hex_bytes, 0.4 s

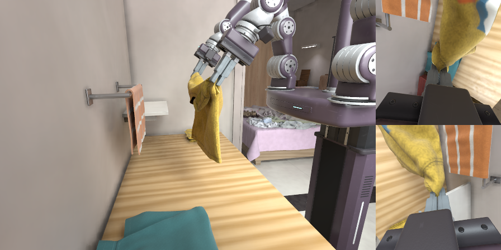R 29 24 860, -55 82 -15, -82 -56 -12, 5. L 76 26 554, -56 82 -7, 82 57 13, 6. Base. Camera 1212, -1 26 96, 100 3 0

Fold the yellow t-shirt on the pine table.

7E77F9872800800800FFF7F2803868800800800F26800800800
